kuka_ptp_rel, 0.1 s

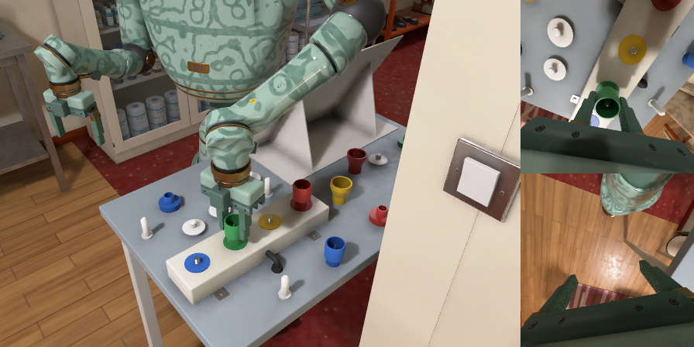R joints 2 -1 3 118 69 -160 67, 332 -250 83, 0 0 -100, 0 100 0, 110. L joints 82 35 -112 76 106 -71 49, 504 243 83, 0 0 -100, 26 97 0, 39. Torso joints 439. Base. Camera 1072 512 675, -75 -28 -60, -35 94 -1

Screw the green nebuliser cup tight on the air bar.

R: PTP_REL {A1 0.08, A2 -0.34, A3 0.23, A4 0.15, A5 0.18, A6 -0.62, A7 0.15}
L: PTP_REL {A1 0.11, A2 -0.01, A3 0.03, A4 0.24, A5 -0.22, A6 -0.58, A7 -11.58}
L: GRIP(28.4)
SET_torso({t1 -0.9})
